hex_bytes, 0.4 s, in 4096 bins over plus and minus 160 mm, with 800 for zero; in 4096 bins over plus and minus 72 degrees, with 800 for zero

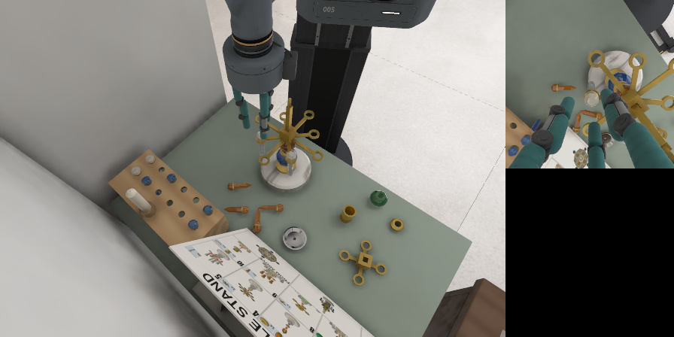R -21 488 395, -1 100 0, 63 0 77, 40. Base. Camera 706, -6 86 50, 100 7 0

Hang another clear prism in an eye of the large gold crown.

A555D47057FA7FD964B02800800800
